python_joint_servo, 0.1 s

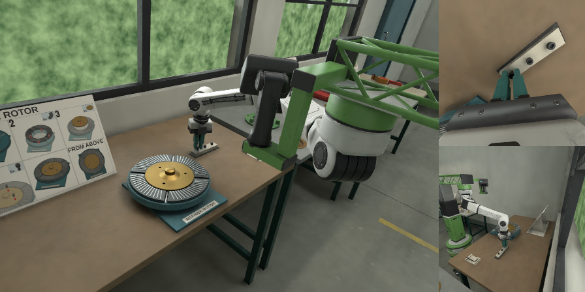R joints 41 93 -114 68 102 -69 -126, 956 -180 43, 0 0 -100, -49 -87 0, 12. Torso joints 414. Base. Camera 169 664 700, 54 -68 -49, -73 -67 13
arm.servo_j([0.717, 1.621, -1.986, 1.196, 1.785, -1.206, -2.204])
arm.gripper.move(0.012)
torso.move(0.414)
base.move(0.000, 0.000, 0.000)

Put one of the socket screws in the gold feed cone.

arm.servo_j([0.728, 1.666, -1.972, 1.222, 1.814, -1.231, -2.199])
arm.gripper.move(0.007)
torso.move(0.416)
